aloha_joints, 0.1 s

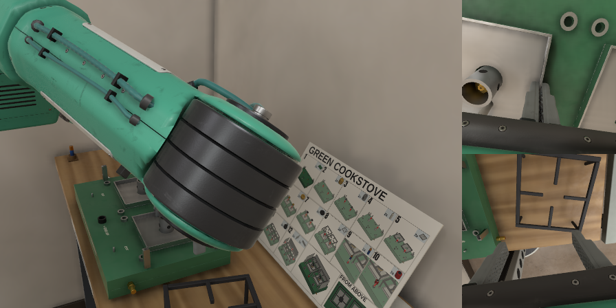R joints 58 75 -95 144 -125 77 -106, 292 -293 252, 0 0 -100, 0 -100 0, 90. L joints 24 25 -71 108 31 -92 -112, 358 56 78, -1 0 -100, 5 100 0, 3. Torso joints 886. Base. Camera 32 -901 717, 45 79 -42, 87 -48 3
[0.425, 0.442, -1.242, 1.889, 0.547, -1.607, -1.952, 0.02, 1.012, 1.303, -1.666, 2.514, -2.190, 1.337, -1.843, 0.82, 0.886, 0.000, 0.000, 0.000]

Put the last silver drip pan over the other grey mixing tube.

[0.423, 0.443, -1.244, 1.879, 0.546, -1.595, -1.956, 0.00, 1.012, 1.303, -1.666, 2.513, -2.189, 1.336, -1.844, 0.82, 0.886, 0.000, 0.000, 0.000]
